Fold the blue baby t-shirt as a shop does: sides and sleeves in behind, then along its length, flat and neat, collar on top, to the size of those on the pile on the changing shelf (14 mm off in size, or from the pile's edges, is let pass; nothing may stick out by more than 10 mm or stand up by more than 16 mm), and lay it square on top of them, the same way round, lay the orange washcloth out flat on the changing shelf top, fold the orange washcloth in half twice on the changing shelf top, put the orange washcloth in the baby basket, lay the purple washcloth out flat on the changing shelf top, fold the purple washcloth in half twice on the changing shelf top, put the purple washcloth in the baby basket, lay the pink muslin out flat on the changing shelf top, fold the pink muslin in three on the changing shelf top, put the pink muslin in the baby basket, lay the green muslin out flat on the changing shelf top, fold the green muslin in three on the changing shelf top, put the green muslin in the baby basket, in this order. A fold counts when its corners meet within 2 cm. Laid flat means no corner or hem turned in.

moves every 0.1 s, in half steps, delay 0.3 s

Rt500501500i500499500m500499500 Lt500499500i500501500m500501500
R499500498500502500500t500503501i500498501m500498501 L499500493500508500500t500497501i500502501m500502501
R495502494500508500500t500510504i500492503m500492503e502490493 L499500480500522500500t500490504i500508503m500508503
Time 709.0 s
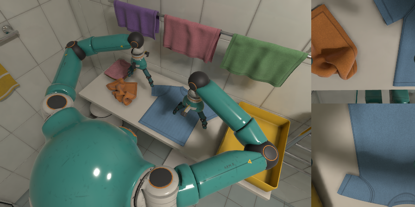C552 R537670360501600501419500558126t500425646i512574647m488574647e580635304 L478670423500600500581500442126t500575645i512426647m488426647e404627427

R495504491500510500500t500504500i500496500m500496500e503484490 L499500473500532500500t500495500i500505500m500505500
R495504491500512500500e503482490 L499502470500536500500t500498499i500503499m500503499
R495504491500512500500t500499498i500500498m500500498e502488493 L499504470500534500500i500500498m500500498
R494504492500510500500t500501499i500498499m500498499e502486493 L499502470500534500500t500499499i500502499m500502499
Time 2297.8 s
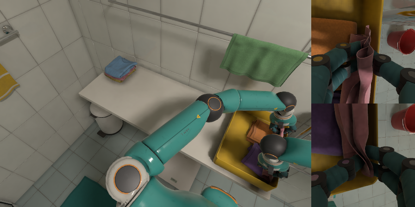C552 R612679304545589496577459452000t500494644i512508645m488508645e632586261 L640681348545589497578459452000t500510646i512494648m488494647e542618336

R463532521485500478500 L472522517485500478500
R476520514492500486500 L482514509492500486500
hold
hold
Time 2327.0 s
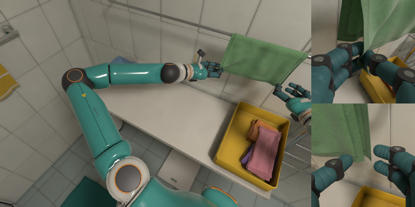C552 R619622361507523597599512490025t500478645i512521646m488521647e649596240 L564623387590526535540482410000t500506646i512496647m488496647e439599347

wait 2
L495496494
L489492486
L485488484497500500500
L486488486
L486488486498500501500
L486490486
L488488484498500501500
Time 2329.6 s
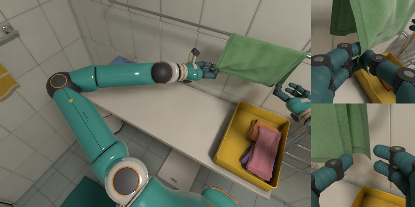C552 R618622361506523597599512491026t500478645i512521646m488521647e650597240 L557616379589528535541480411000t500506646i512496647m488496647e431596341

R484500502505472506500t500498500i500502500e509528493
R489502506505474506500e508522497
R497498510504484505500e502512503
R504500515e497506510
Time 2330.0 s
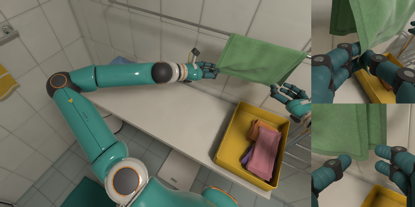C552 R613623361486521597598517511030t500476645i512523646m488523647e652604237 L557616379589528535541480411000t500506646i512496647m488496647e431596341

R505498519e496504514
R504500517m500499500
R500506513t500504499i500497499m500497499
R496498508t500502500i500498500m500498500
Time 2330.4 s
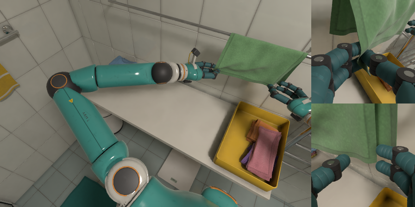C552 R612622363476518595596519520032t500475645i512524646m488524647e652605239 L557616379590528535541481411000t500506646i512496647m488496647e431596340

R491498505t500504499i500497499m500497499e499512508
R487500506t500501501i500498501m500499501
R487502506t500503500i500498500m500498500
R487500506t500500501i500499501m500500501
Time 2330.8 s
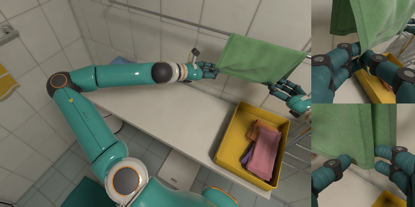C552 R612623366476518595596519520028t500477645i512522646m488522646e652606241 L557617379589528535541480411000t500506646i512496647m488496647e431596341

hold
R496500501t500499500
hold
hold
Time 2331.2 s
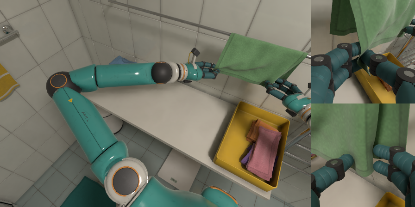C552 R609623367476519595596519520025t500479645i512521647m488521647e651608243 L557617379589528535541480411000t500506646i512496647m488496647e431596340

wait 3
R511500494500496500500t500498500i500502499m500501499
R520500489501490502500t500497500i500504499m500503499
R521500488502488503500t500497500i500503500m500503500
R517500492502488503500t500497500i500503500m500503500
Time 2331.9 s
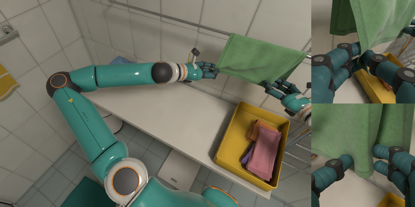C552 R609623367476519595596519521025t500478645i512520647m488521647e652607242 L557616379589528535541480411000t500506646i512496647m488496647e431596340

R512500498502488503500
R511500504502488503500t500498500i500502500m500502500
R508502507501486502500m500502500 L500500500
R505500506501488502500
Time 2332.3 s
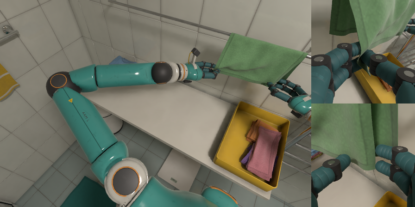C552 R613623365467517593594520529032t500475645i512524646m488524647e652603240 L557616379589528535541480411000t500506646i512496647m488496647e431596340

R502498506501492502500
R497500505
R491500505i500501500
R488500507
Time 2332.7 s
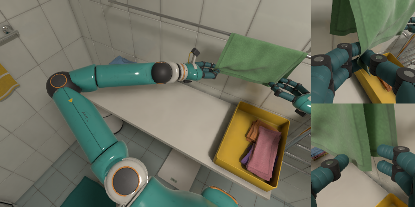C552 R614623366459515590590521538035t500473645i512525646m488526647e650600242 L557616379589528535541480411000t500506646i512496647m488496647e431596340

R485500510
R483500511
R488500507
hold
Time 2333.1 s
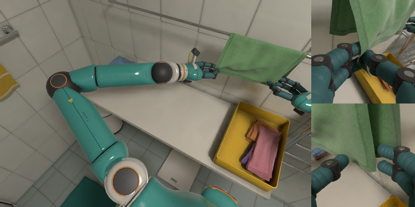C552 R612623367458515590590521538036t500473645i512526646m488526647e649600244 L557616379589528535541480411000t500506646i512496647m488496647e431596340

hold
hold
hold
hold
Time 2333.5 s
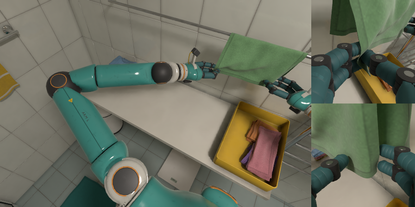C552 R610623369458515590590521538036t500473645i512526646m488526647e649601245 L557616379589528535541480411000t500506646i512496647m488496647e431596341

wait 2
R502508499
R504514499
R504514499
R503512500
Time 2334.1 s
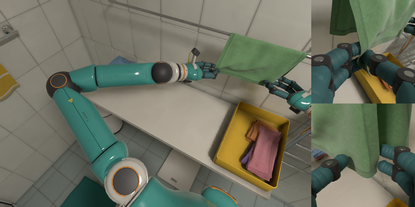C552 R610623369458515590590521538036t500473645i512526646m488526647e649601245 L557616379589528535541480411000t500506646i512496647m488496647e431596341

R500508500
R500506500
hold
R497502500t500501500
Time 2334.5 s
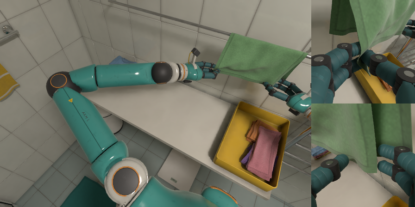C552 R611626368458515590590521538036t500473645i512526646m488526647e650603245 L557616379589528535541480411000t500506646i512496647m488496647e431596341

R493500501i500499500m500499500
R488500502i500500501
R488500502i500499500
R488500502
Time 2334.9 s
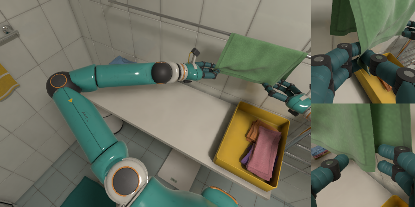C552 R611626368458515590590521538036t500473645i512526646m488526647e650604245 L557616379589528535541480411000t500506646i512496647m488496647e431596340

R491500502
hold
hold
hold
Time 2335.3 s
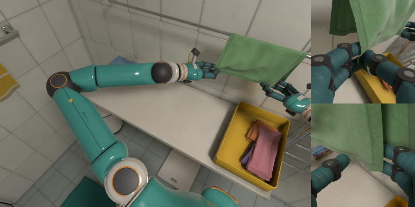C552 R609626369458515590590521538034t500474645i512525647m488525646e650605245 L557616379589528535541480411000t500506646i512496647m488496647e431596340

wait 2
R502490499
R503482498
R504482499i500499500m500499500
R503488500t500503500i500497500m500497500
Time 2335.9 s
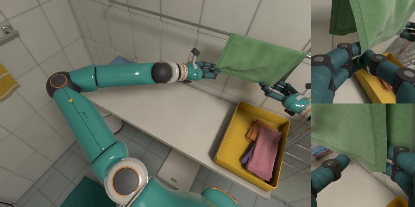C552 R608626369458515590590521538034t500474645i512525646m488525646e650605246 L557616379589528535541480411000t500506646i512496647m488496647e431596340

R502494499500502500500t500504499
R502498499500504500500t500503500m500497500
R503500498499504498500t500502500
R502498496499504498500t500506499i500495499m500495499
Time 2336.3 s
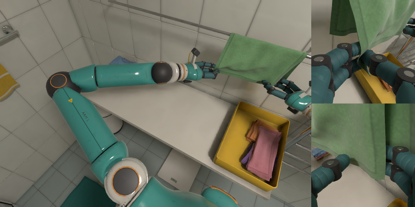C552 R609623369459515590590521538030t500476645i512523646m488523646e649601245 L557616379589528535541480411000t500506646i512496647m488496647e431596340

R500498497500504500500t500504500i500496500m500496500
R500502497500504500500t500504500i500496500m500496500
R500502497499504498500t500503501i500497501m500496501
R500500497499504498500t500504500i500496500m500496500
